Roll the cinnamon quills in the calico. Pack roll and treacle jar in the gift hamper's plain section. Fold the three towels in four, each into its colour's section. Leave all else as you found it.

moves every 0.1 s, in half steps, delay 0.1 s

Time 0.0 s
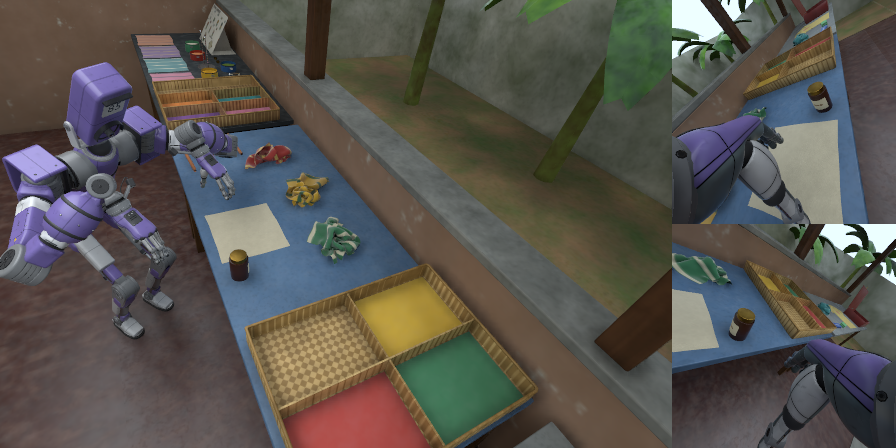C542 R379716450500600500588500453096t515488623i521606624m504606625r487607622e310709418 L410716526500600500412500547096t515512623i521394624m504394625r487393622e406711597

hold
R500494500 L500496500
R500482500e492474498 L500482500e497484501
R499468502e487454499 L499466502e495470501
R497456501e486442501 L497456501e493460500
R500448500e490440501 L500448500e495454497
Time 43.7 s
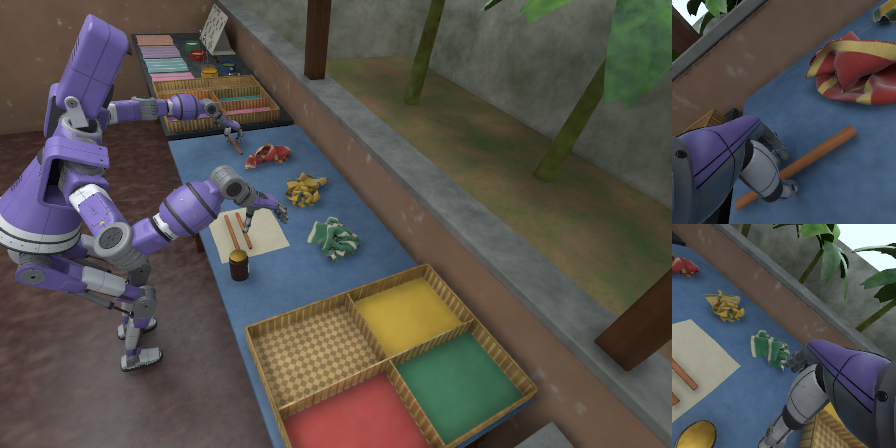C542 R463692460500600500580500560096t515488623i521606624m504606625r487607622e388672407 L395753681500600500414500450031t515476625i521430626m504430626r488430622e317690624

Lt500494500i500506500m500506500r500505500
Lt500494500i500506500m500506500r500505500
Lt500495500i500506500m500506500r500505500
Lt500499500i500507500m500501500r500506500
Lt500495498i500503499m500502499r500508500
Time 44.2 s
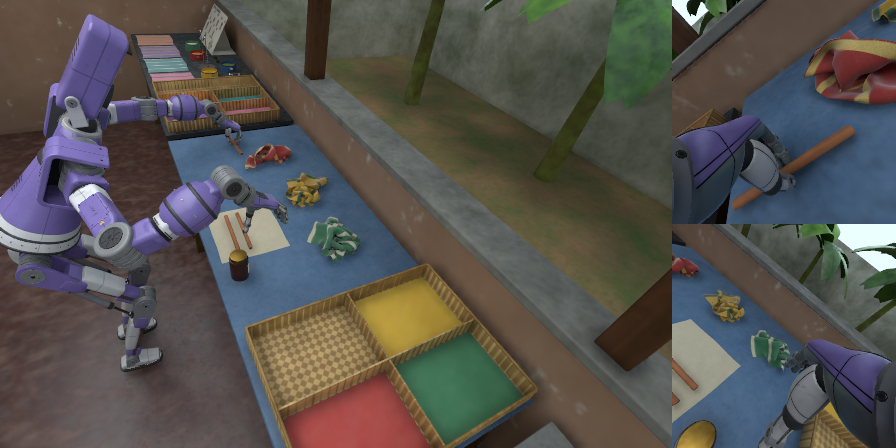C542 R463692460500600500580500559096t515488623i521606624m504606625r487607622e388672407 L395754681500600500414500450014t515468625i521439626m504439626r488438622e317691624

Lt501489497i500504498m500503498r500506500
Lt501483495i500506497m501504498r500502499
Li500508497r500502499
Lt500485495
hold
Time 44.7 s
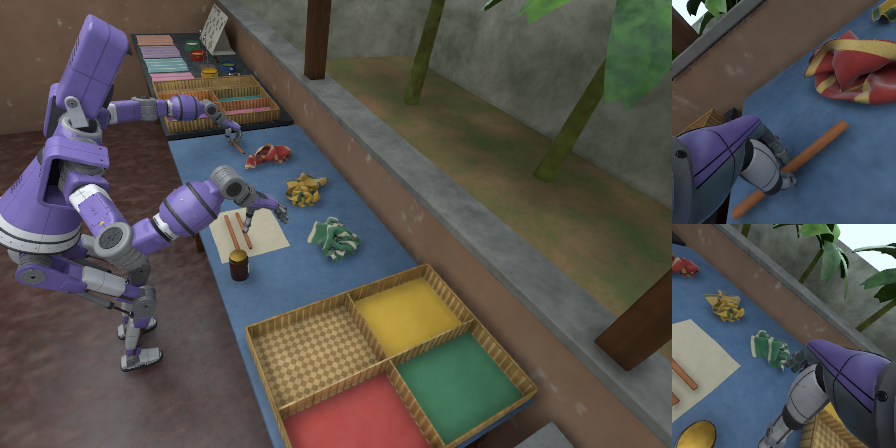C542 R463692460500600500580500559096t515488623i521606624m504606625r487607622e388672407 L395754681500600500414500450012t516467625i521439626m504440625r487442622e317691624

hold
L501494498
L499488497
L498480496e485484510
L498474496
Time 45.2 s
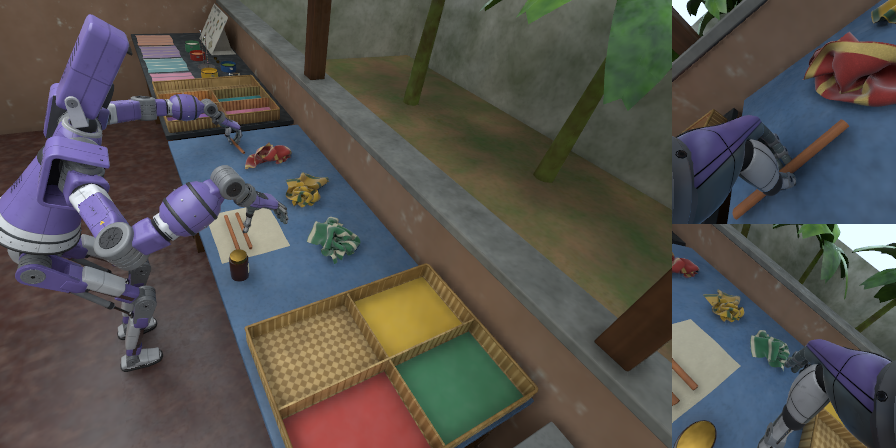C542 R464692460500600500580500559096t515488623i521606624m504606625r487607622e388672407 L395753680500600500414500450012t516467625i521439626m504440625r487442622e316690625

L496468495
L497466494t499486495r501503499
L495470493
L496474491
L496478486
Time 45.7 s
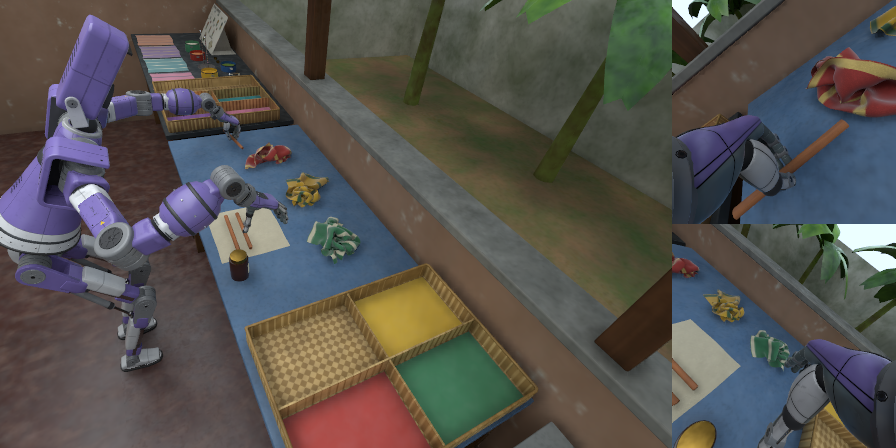C542 R463692460500600500580500559096t515488623i521606624m504606625r487607622e388672407 L394745679500600500414500450012t516467624i521439626m504440625r488442622e311686627

L499484478500502500500
L500486468
L502486457
L504484446
L509486438500502500500
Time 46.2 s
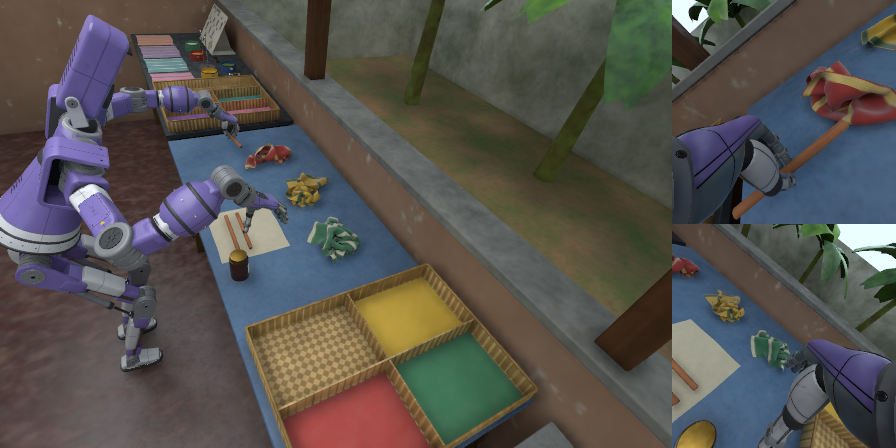C542 R463692460500600500580500560096t515488623i521606624m504606625r487607622e388672407 L393740672500600501413500450012t516467624i521439626m504440625r488442622e305684629

L511486430500504500500
L510488423e486490504
L513488415497504501500
L513488410t498486496
L516488405498504499500
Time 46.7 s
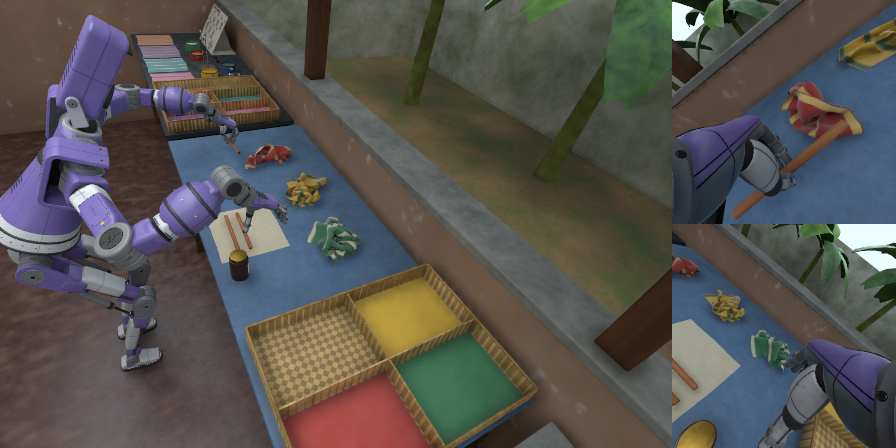C542 R463692460500600500580500560096t515488623i521606624m504606625r487607622e388672407 L396737653500600501412500452012t516467624i521439626m504440625r488442622e301682630

L518488402500504500500
L517490403
L517494403499504502500e525502496
L518494402e531502495
L517494403500504500500e537508492
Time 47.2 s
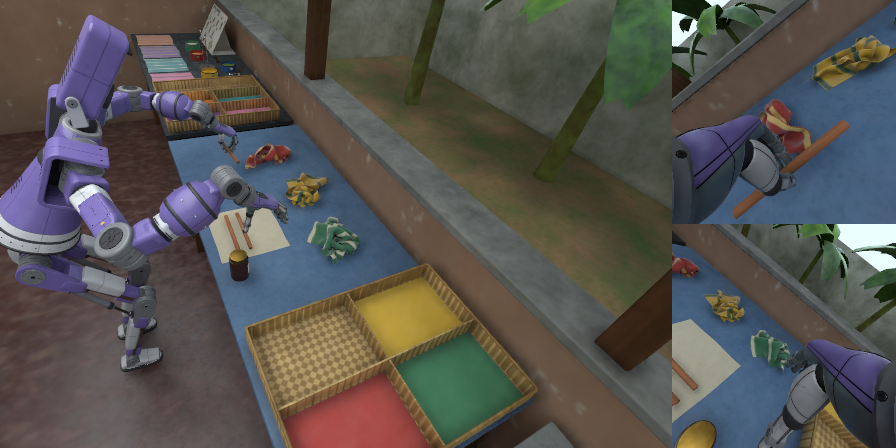C542 R463692460500600500580500559096t515488623i521606624m504606625r487607622e388672407 L401734624500600501411500455012t516467625i521439626m504440625r488442622e306683629

L518494406500504500500e541512489
L517496412e544510489
L519496416497504501500e548508486
L519500421r500504498e547510483
L518500425500502500500e549510480
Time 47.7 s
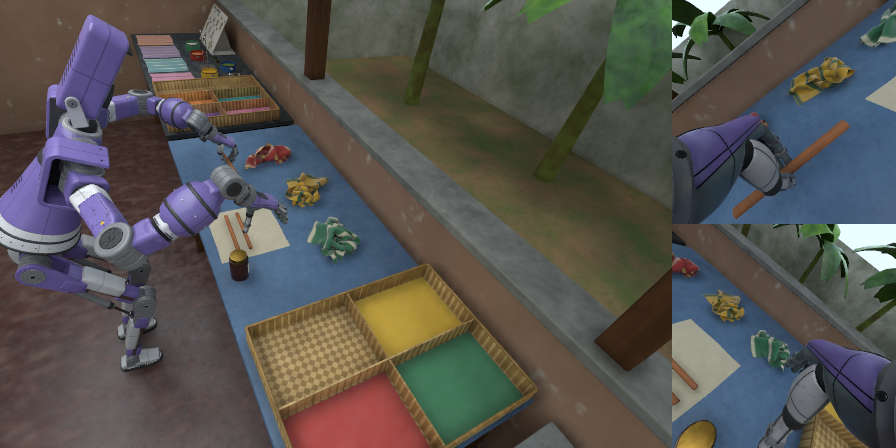C542 R463692460500600500580500559096t515488623i521606624m504606625r487607622e388672407 L406732600500600500409500458012t516467625i521439626m504440625r488442622e317686625

L518504425e550512478
L520506422500502500500e555514474
L522508415500504500500e559516467
L524508415e562516462
L526510411500502500500e563516456
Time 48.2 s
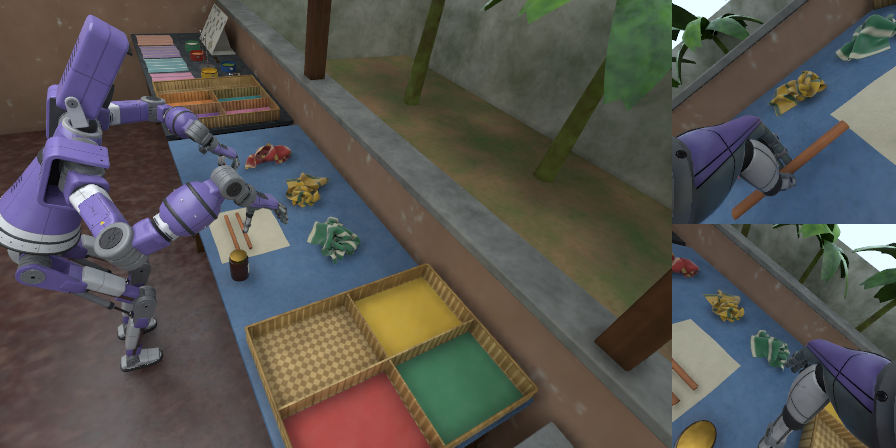C542 R463692460500600500580500559096t515488623i521606624m504606625r487607622e388672407 L410734581500600501409500460012t516467625i521439626m505440625r487443622e329689619

L526514408500502500500e564516450
L527514409500502500500e562516446
L526516411500502500500e558516441
L526516408500504500500e555516437
L525516410e552514435
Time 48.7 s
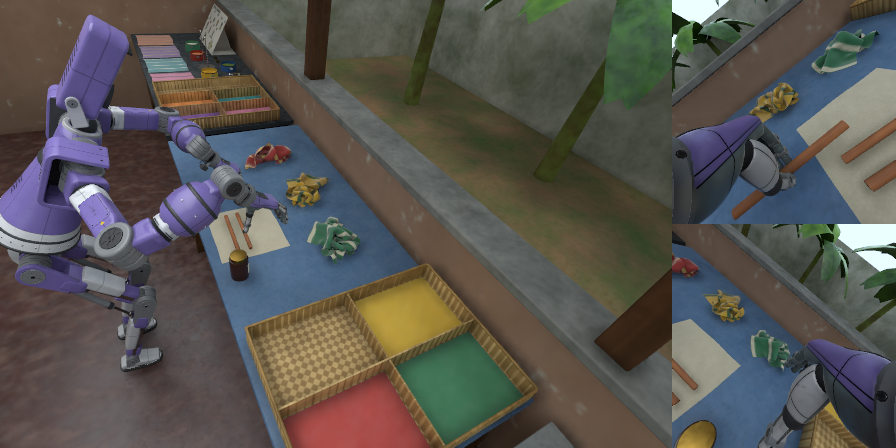C542 R463692460500600500580500559096t515488623i521606624m504606625r487607622e388672407 L417737557500600501408500461012t516467625i521439626m505440625r487443622e346693606

L524518415e547512435
L526516420501502498500
L524516424
L523516430498502499500
L521516433
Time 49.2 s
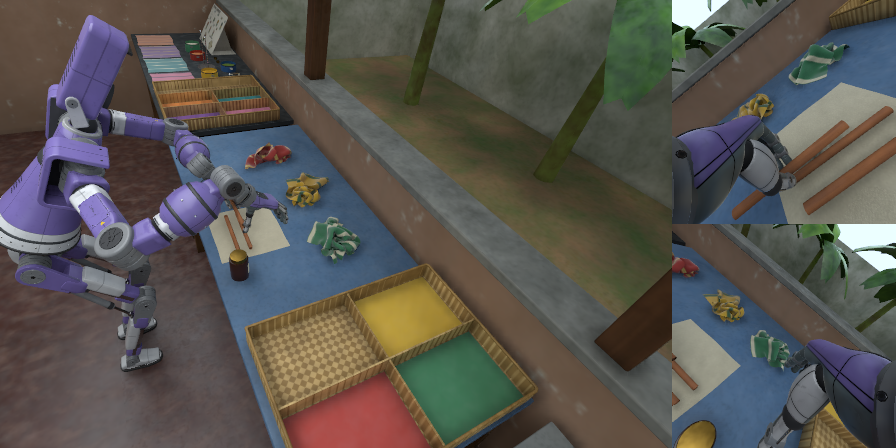C542 R463692460500600500580500559096t515488623i521606624m504606625r487607622e388672407 L424741535500600501407500463012t516467625i521439626m505440625r487443622e358696588

L517514443e521500448
L514512448501502498500
L514510457
L510510467m499502500
L509506477
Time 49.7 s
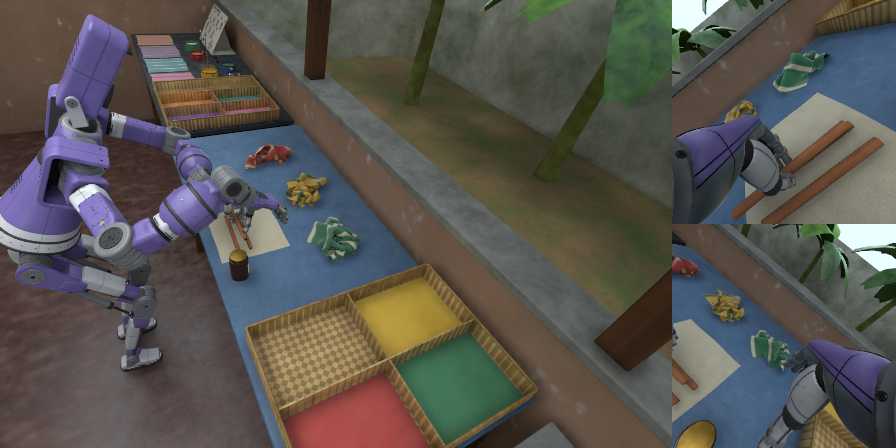C542 R463692460500600500580500559096t515488623i521606624m504606625r487607622e388672407 L429745520500600501407500464012t516467625i521439626m505440625r487443622e363697574

L505504484
L502502492
hold
hold
L500506500500502500500
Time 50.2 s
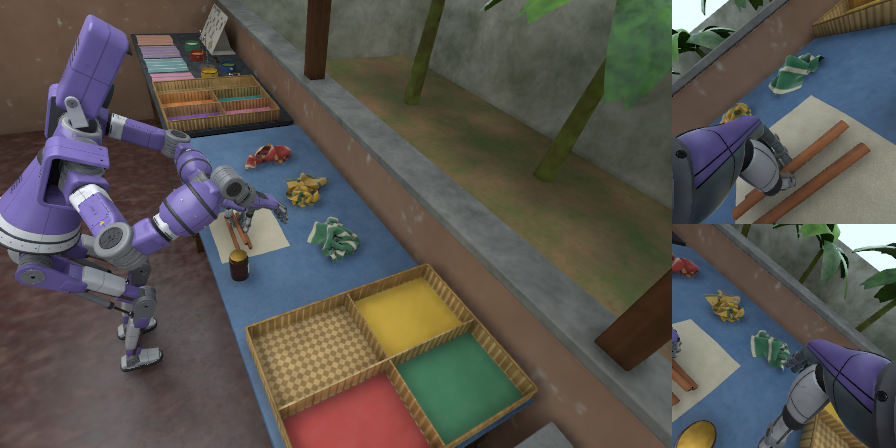C542 R463692460500600500580500560096t515488623i521606624m504606625r487607622e388672407 L430746516500600501407501464012t516467625i521439626m503440626r487443622e364698570

L498510499
L497516501500504500500
L497518501
L497516501500504500500
L498514499t498490497i499506498r501502499
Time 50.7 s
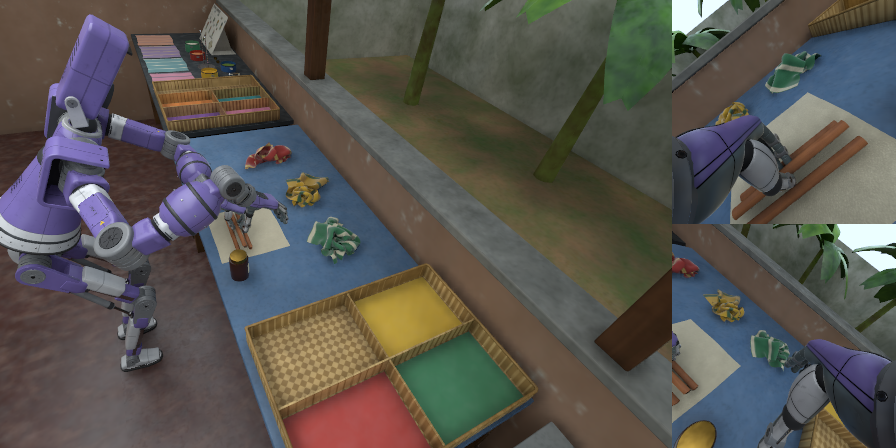C542 R463692460500600500580500559096t515488623i521606624m504606625r487607622e388672407 L430750516500600501406501467012t516467625i521439626m503440626r487443622e363700571

Lt499497499i500502499m500501499r500501500
Lt500501500i500499500m500499500r500499500
Lt500501500i500499500m500498500r500499500
L500500500t500501500i500498500m500497500r500498500
Lt500502500i500497500m500497500r500497500
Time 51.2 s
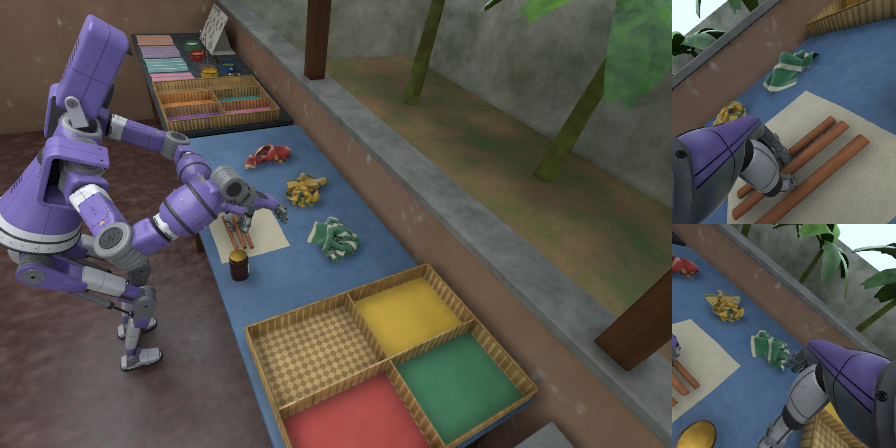C542 R463692460500600500580500559096t515488623i521606624m504606625r487607622e388672407 L429751516500600501405501467015t516469625i521438626m503439625r487441622e363700571

Lt500504500i500496500m500495500r500494500
Li500497500m500495500r500494500
Lt500502500i500499500
Lm501497501
Lt500499500
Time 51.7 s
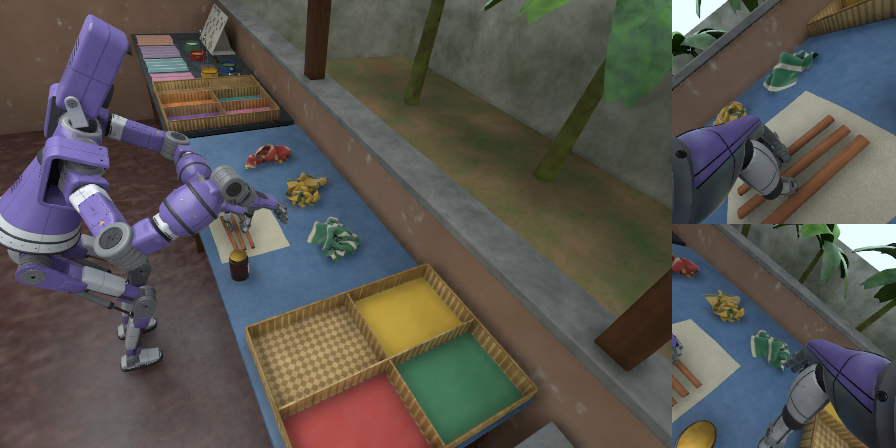C542 R463692460500600500580500559096t515488623i521606624m504606625r487607622e388672407 L429751516500600501405501468024t516472625i521434626m503434625r487435622e363700571

Lm501501500
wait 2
Lt499505500i500495500m500496500r500495500
L500498500499498502500t499502500i500498500m500499500r500498500
L499496497499494502500t500507500i500494500m500494500r500493500
L499494497500492500500t500501500i500499500m500499500r500499500
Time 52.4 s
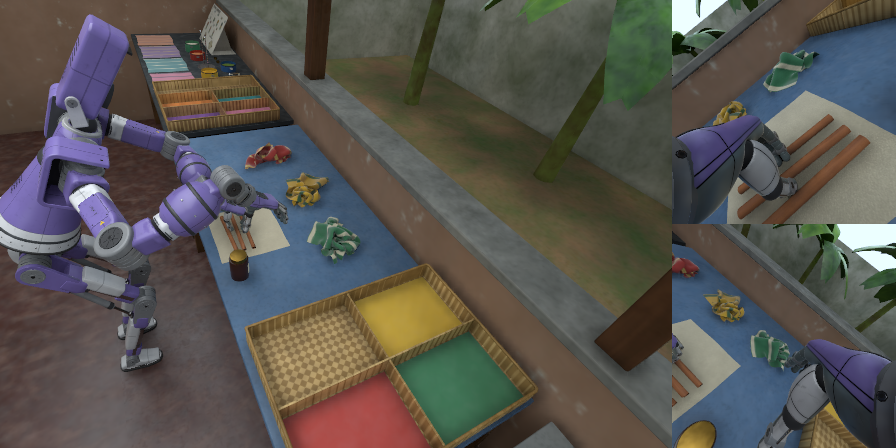C542 R463692460500600500580500559096t515488623i521606624m504606625r487607622e388672407 L429751516500600501406500466028t515474625i521431626m504432625r487431622e363700570

L501494498501492498500t500506500i500494500m500494500r500494500
L501494498500492500500t500501500i500499500m500499500r500499500
L501496498500494500500t500506500i500494500m500494500r500494500
L501496498500496500500t500510500i500491500m500490500r500490500
Lt500515500i500485500m500485500r500487500
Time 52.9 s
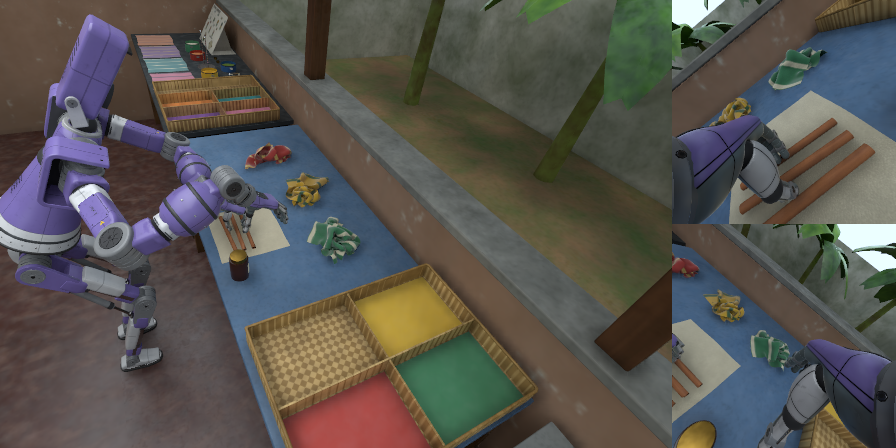C542 R463692460500600500580500559096t515488623i521606624m504606625r487607622e388672407 L429750516500600501408500461037t515479625i521427626m504427625r487426622e364700569

Lt500518500i500483500m500483500r500485500
Lt500515500i500486500m500486500r500486500
Lt500509499
Lt500504499
L498500499500498500500t500505500i500496500m500496500r500495499
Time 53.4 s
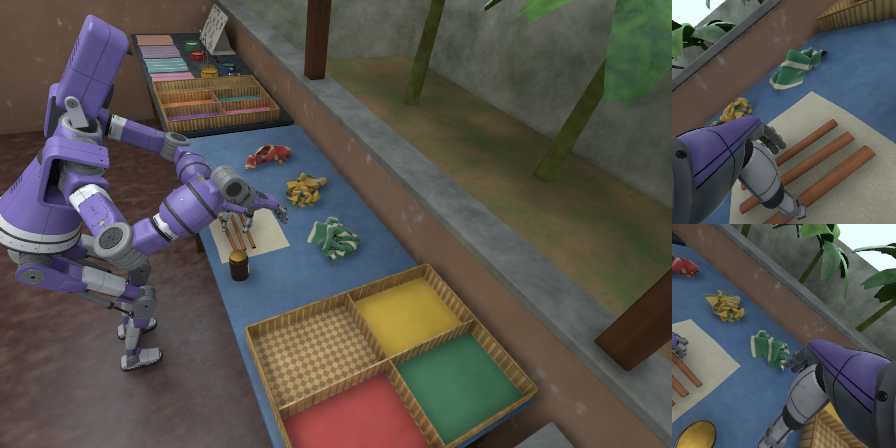C542 R463692460500600500580500560096t515488623i521606624m504606625r487607622e388672407 L430749516500600501408500460080t515501625i521405626m504405626r487405622e364700568

Lt500504500
L497502498500496500500t500506500i500494500m500493500r500493500
L497502498500496500500m500496500r500496500
L497502498500496500500t500506498i500494498m500493499r500493500
Li500496499
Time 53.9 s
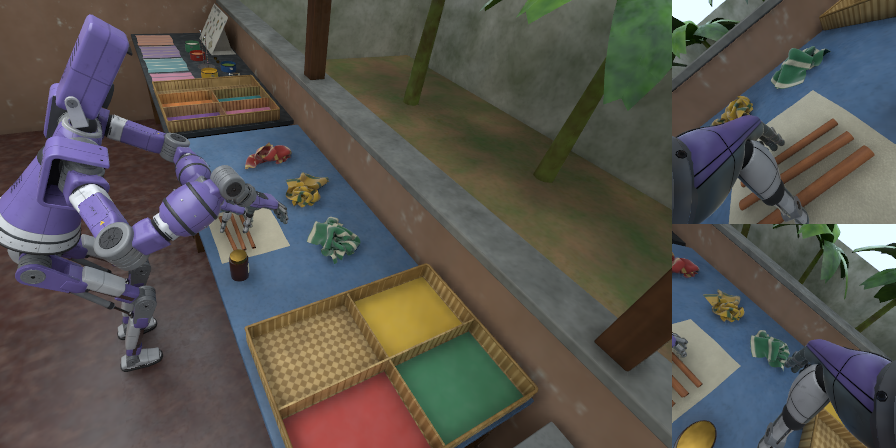C542 R463692460500600500580500559096t515488623i521606624m504606625r487607622e388672407 L429749515500600501409500458095t515508624i521398625m504398626r487398622e364700568

L498504499m500496500
L500508500
L500512500
L500512500
L500512500e500498500
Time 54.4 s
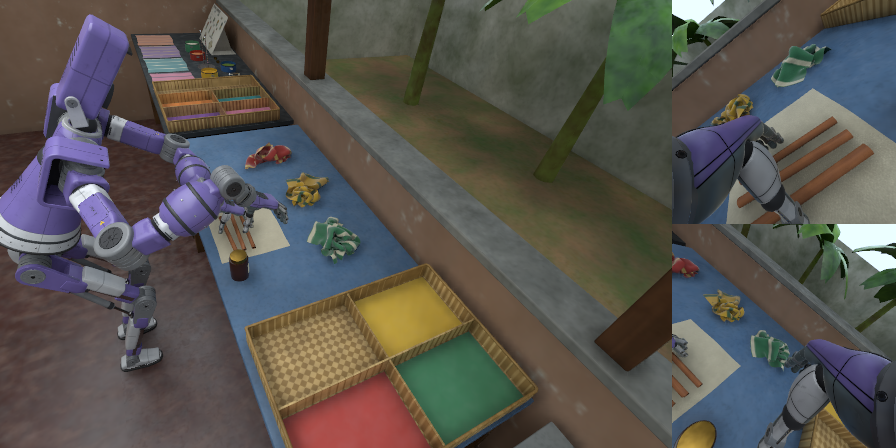C542 R463692460500600500580500559096t515488623i521606624m504606625r487607622e388672407 L429751515500600501410500457096t515512623i521394624m504393625r487393622e363701567

L500510500
hold
hold
Lt500497501i500503501m500504500r500504500
hold
Lt500494502i500502501m500502500r500502500
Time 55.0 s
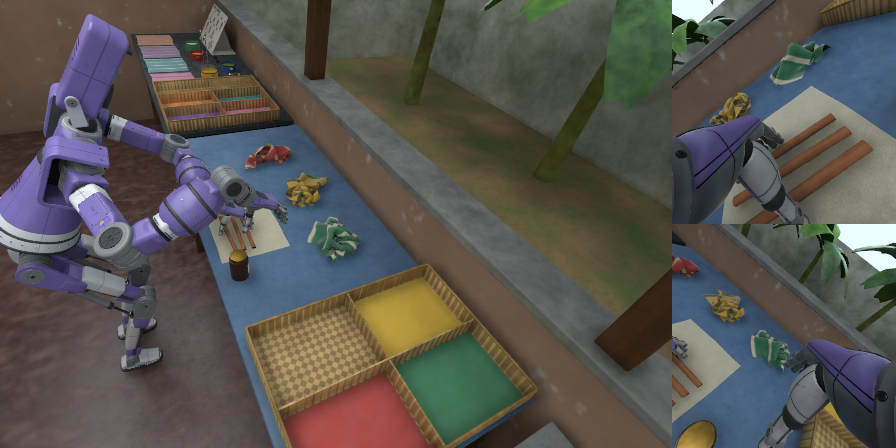C542 R463692460500600500580500560096t515488623i521606624m504606625r487607622e388672407 L429753515500600501410500457096t515511623i521395624m504394625r487394622e363701567

L502500501i500505501m500505500r500504500
Lt500494501i500503501m500501500r500505500
L503500502t500492501i500503501m500501500
Lt500497500i500499499m500503500r500503500
L503500502t500498499i500505499m500508500r500505500
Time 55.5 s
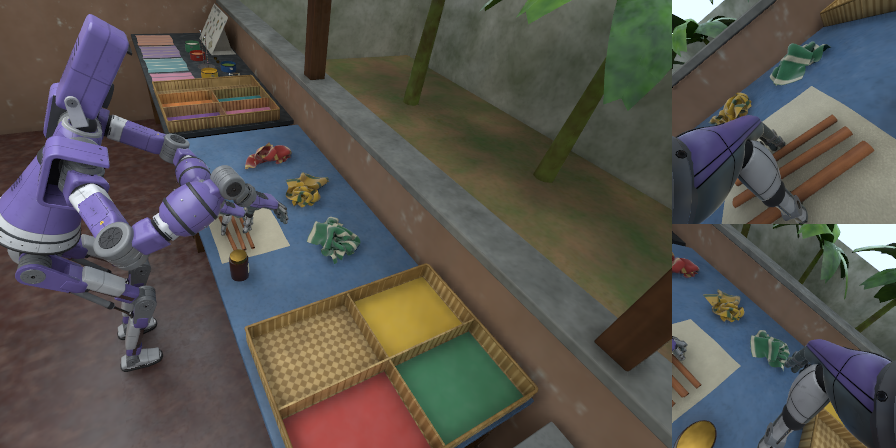C542 R463692460500600500580500559096t515488623i521606624m504606625r487607622e388672407 L429753515500600501410500457087t515503625i521402627m504399625r487401622e363701567

L503500502t500497499i500506499m500512500r500505500
L503500502t500497500m500510500r500505500
L503500502t500494500i500507499r500507500
Lt500495500i500508500m500505500r500505500
L503500502t500494500i500505500m500505500r500507500
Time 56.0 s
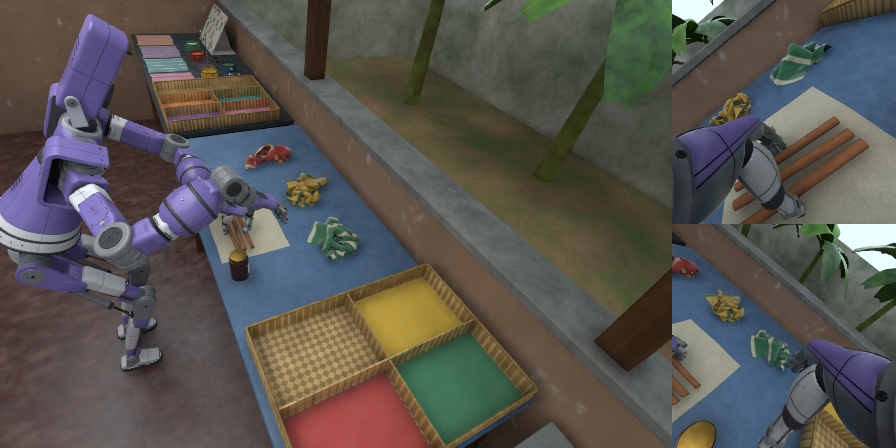C542 R463692460500600500580500559096t515488623i521606624m504606625r487607622e388672407 L430753516500600501410500457070t515497625i521411626m504412625r487410622e363701567

Lt500491500i500504500m500505500r500505500
L502500501t500496500i500504500m500505500r500505500
Lt500495500i500504500m500505500r500505500
Lt500497500i500504500m500505500r500505500
Lt500496500i500505500m500505500r500505500
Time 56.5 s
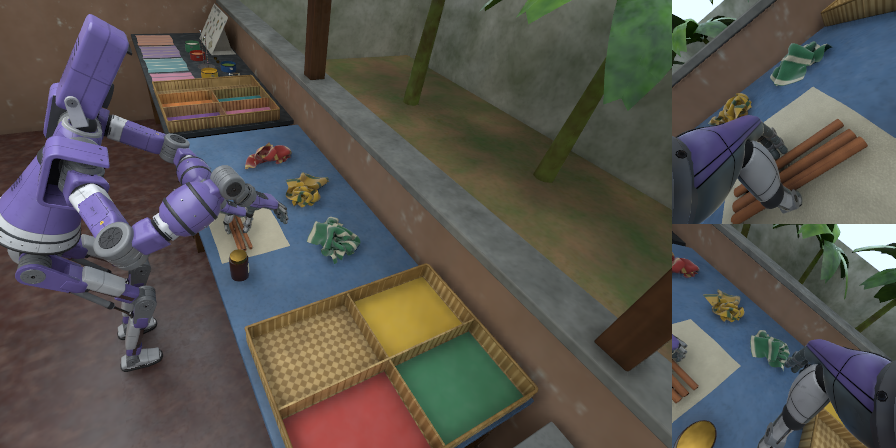C542 R463692460500600500580500559096t515488623i521606624m504606625r487607622e388672407 L430753516500600501410500457056t515489625i521418626m504418626r487417622e363701567

Lt500496500i500505500r500504500
Lt500496500r500503500
Lt500497500i500501500r500505500
Lt500493499i500502499m500502499
hold
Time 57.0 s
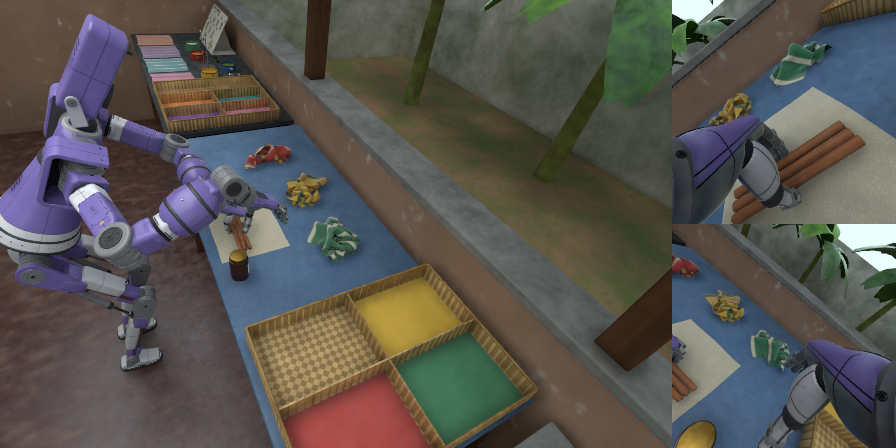C542 R463692460500600500580500559096t515488623i521606624m504606625r487607622e388672407 L430753516500600501410500457049t515487625i521422626m504422626r487423622e363701567

Lt500492499i500504499m500504499r500501500
hold
Li500504500
Lm500503500
hold
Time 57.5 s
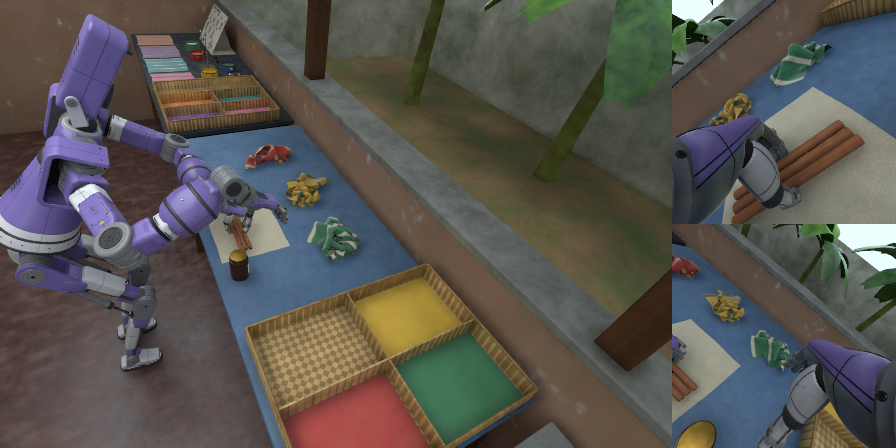C542 R463692460500600500580500559096t515488623i521606624m504606625r487607622e388672407 L430753516500600501410500457047t515486624i521423625m504423625r487425622e364701567

hold
Lt500496500i500502500m500501500
Lt501500500i500500499m500500499r500501500
Lt500501500i500499500m500499500r500499500
Lt500502500i500498500m500498500r500498500
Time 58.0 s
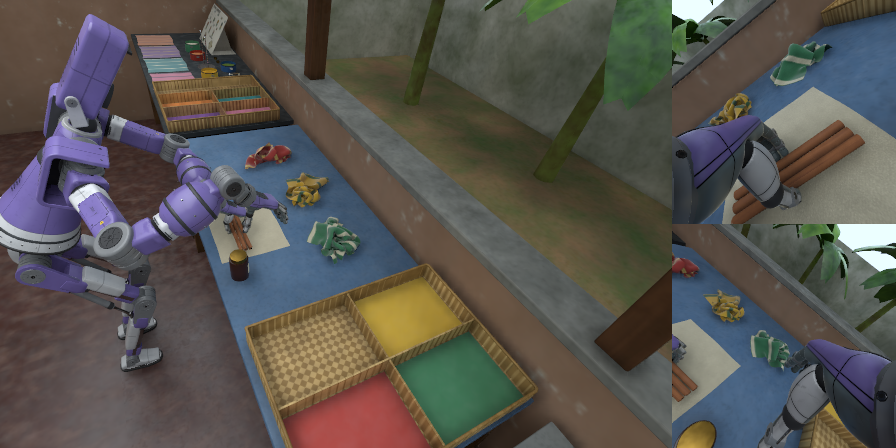C542 R463692460500600500580500559096t515488623i521606624m504606625r487607622e388672407 L430753516500600501410500457049t516487624i521423625m504423625r487425622e364701567

Lr500497500
Li500499500r500498500
L502500501t500504500i500495500m500494500r500494500
Li500495500r500493500
hold
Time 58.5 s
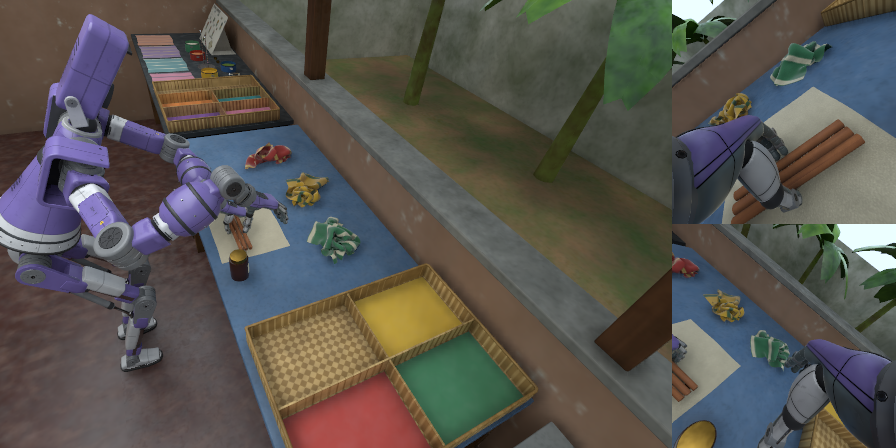C542 R463692460500600500580500559096t515488623i521606624m504606625r487607622e388672407 L431753516500600501410500457058t515491625i521418625m504417625r487418622e363701567

Lt499500500i500498500
L500496500
L498490499t500499500
L497484501
L496476502
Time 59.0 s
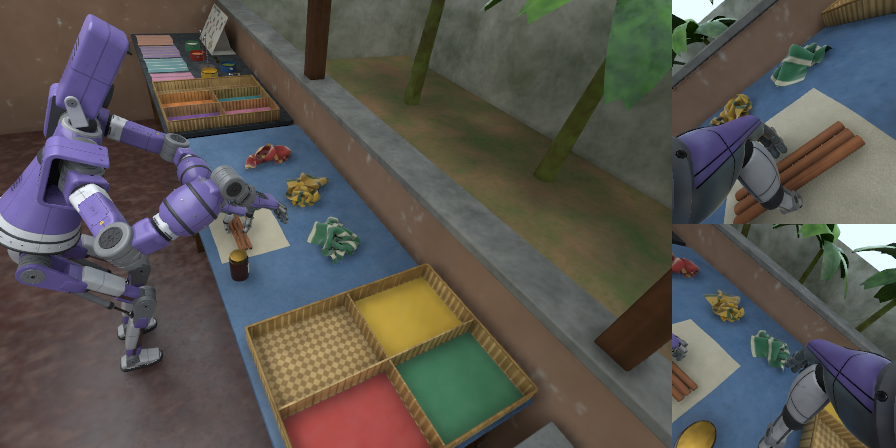C542 R463692460500600500580500559096t515488623i521606624m504606625r487607622e388672407 L430751516500600501410500457060t515491624i521416625m504416625r487415622e364700567

L495472504
L495472504
L489476507t500499500i500501500r500504500
L478476515t500493500i500504500m500502500
L464476525500498500500t500498500i500502500r500502500e495484544
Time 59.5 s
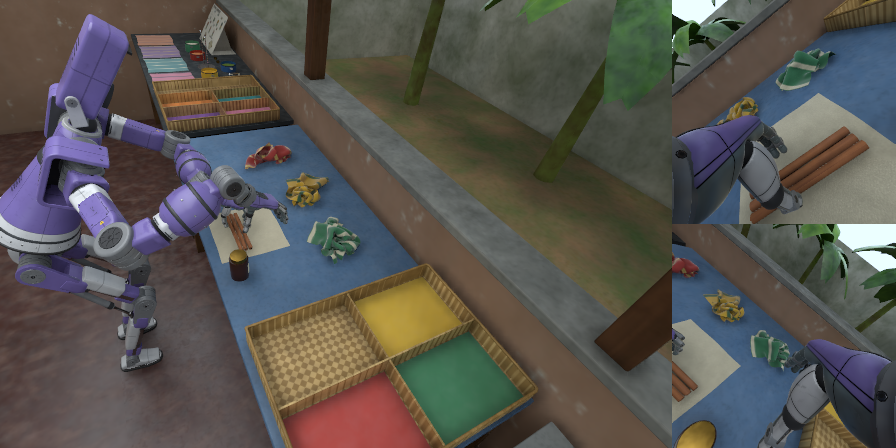C542 R464692460500600500580500560096t515488623i521606624m504606625r487607622e388672407 L427744518500600501410500457058t515489624i521417625m504416625r487418622e364698571

L449478535t500496500i500505500m500505500r500505500e494472557
L440478539t500496500i500505500m500505500r500505500e487478562
L437480540i500505500m500505500r500505500e479494555
L446484533501498503500t500492500i500505500m500509500r500505500e481498544
L457490526t500496500i500505500m500505500r500505500
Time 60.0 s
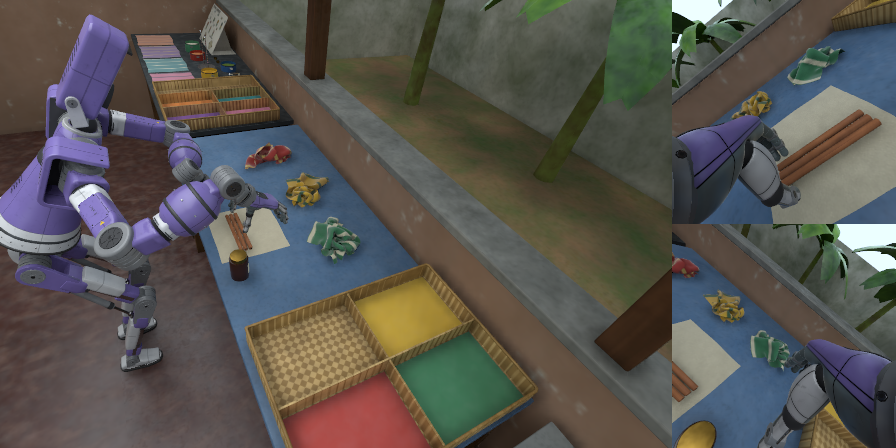C542 R463692460500600500580500560096t515488623i521606624m504606625r487607622e388672407 L414739527501600501410501456046t515483625i521423625m504422625r487424622e361695583

L475494515t500496500i500505500m500505500r500505500
L490500506t500496500i500505500m500504500r500504500
Lt500498500i500501500m500501500
Lt500490498i500505499m500504499
L500500500t500499500i500501500m500501500
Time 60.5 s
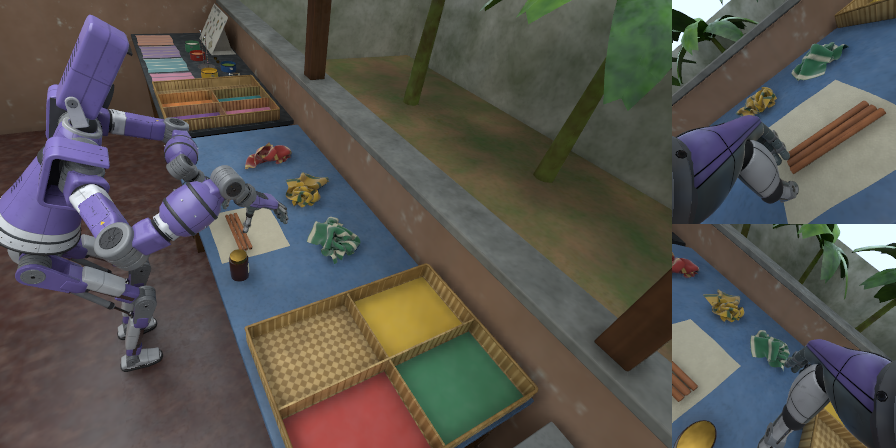C542 R463692460500600500580500559096t515488623i521606624m504606625r487607622e388672407 L410738530500600501411500455033t515477625i521429625m504429626r487430622e358695588

L499500502t500493498i500504499m500503499
R499500502 L500500504t500503501i500499501m500500501 B500499500
R499500506 L499500506 B499498500
R498500508 L499500506m500499500 B499496500
R497500510 L498500508 B499495500
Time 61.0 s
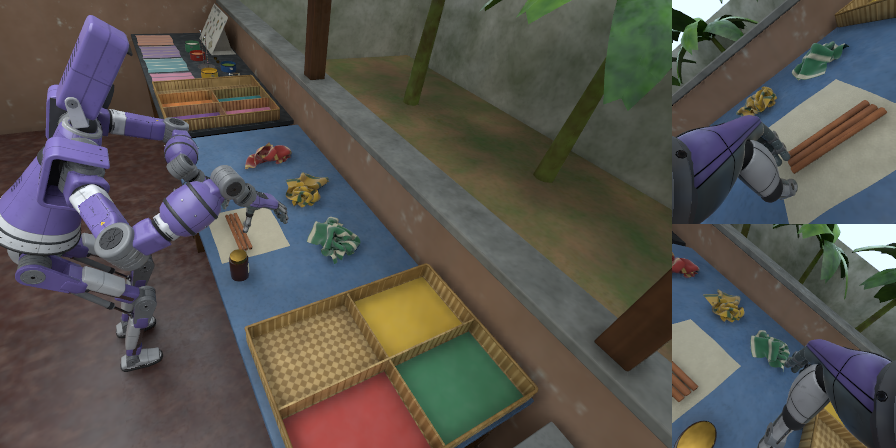C542 R463692460500600500580500559096t515488623i521606624m504606625r487607622e388672407 L409738530500600501411500455029t515475625i521431626m504431626r487430622e358695588

R497500512 L497500512 B499494500
R498502515 L497500517 B498492501
R495500516 L497500517 B498491501
R494500518 L494500518 B497490500
R495500520 L495500520 B497489500
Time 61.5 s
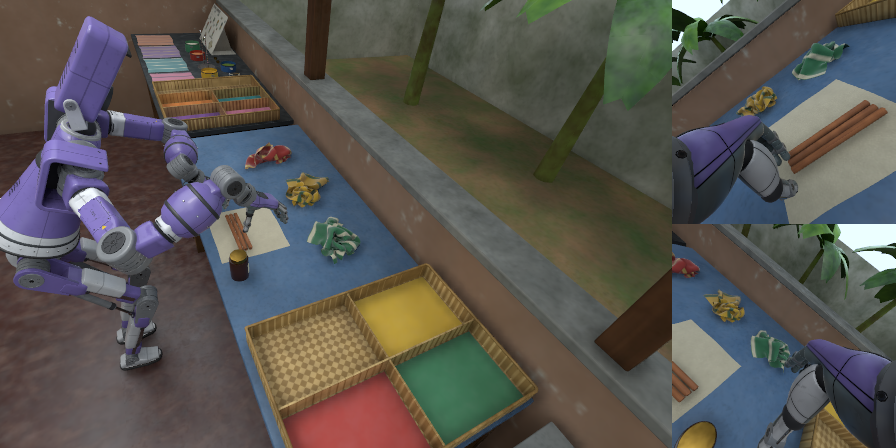C542 R463692460500600500580500560096t515488623i521606624m504606625r487607622e390673405 L410738530500600501411500455030t515475625i521431626m504431625r487430622e357695588

R493500524 L495500525 B497488500
R493500524 L495500525 B497487501
R494500526 L495500525e486492524 B497486501
R493500528 L493500528 B497486501
R493500528 L492500530 B497485500
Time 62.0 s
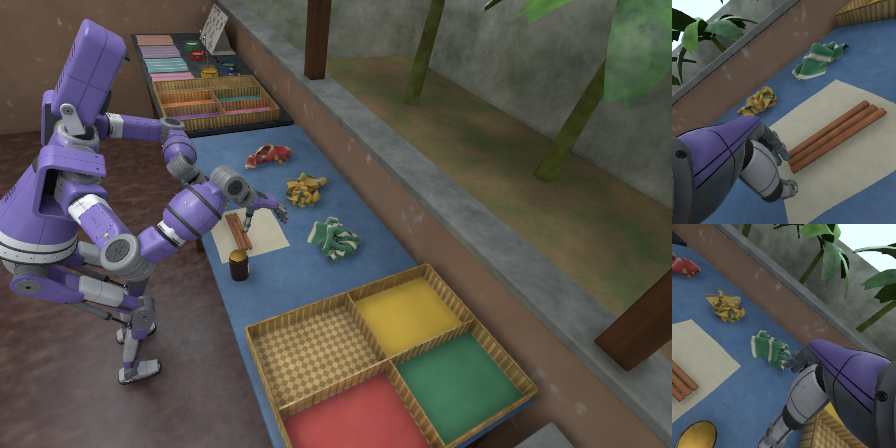C542 R463692461501600500580500560096t515488623i521606624m504606625r487607622e394674400 L410738530500600501411500455030t515475625i521431626m504431625r487430622e355694587

R493500531 L492500530 B496485500
R493500531 L493500531 B496484501
R492500530 L493500531 B496483501
R491500532 L492500533 B496483501
R492500533 L492500533 B496483500
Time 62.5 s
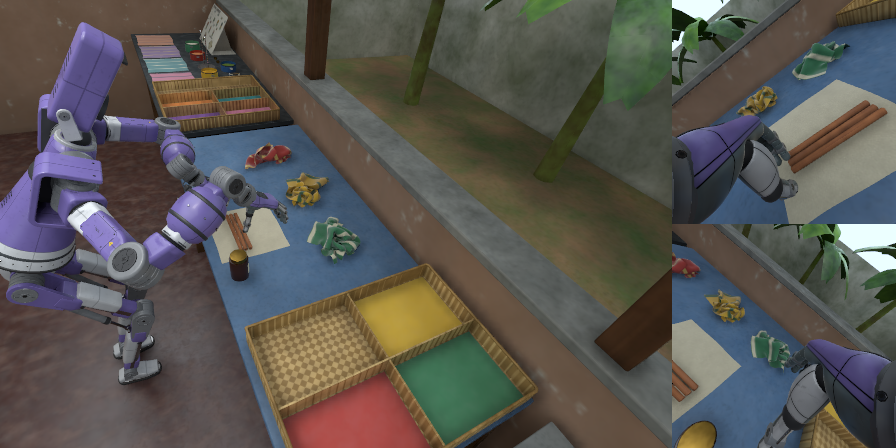C542 R463692460501600500580500560096t515488623i521606624m504606625r487607622e399675396 L409738530500600501411500455030t515475625i521431626m504431625r487430622e351693585

R492500533 L492500533 B496483500
R492500533 L492500533e476490525 B496483501
R491500532 L492500533e476488525 B496483501
R492500530 L492500533 B497484501
R492500530 L493502531 B497485500
